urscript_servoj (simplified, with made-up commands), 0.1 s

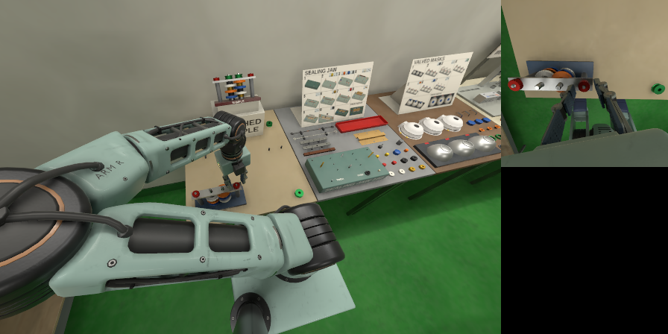R joints -92 54 -89 141 67 63 121, 306 101 137, 0 0 -100, 28 -96 0, 45. Torso joints 383. Base. Camera -11 119 707, 54 -13 -83, -23 -97 0
servoj([-1.6071, 0.9500, -1.5566, 2.4686, 1.1641, 1.0945, 2.1052])
rq_move(172)
set_torso([0.383])
set_base([0.000, 0.000, 0.0000])

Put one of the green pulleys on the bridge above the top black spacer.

servoj([-1.5920, 0.9184, -1.6170, 2.4773, 1.0982, 1.1100, 2.0342])
rq_move(153)
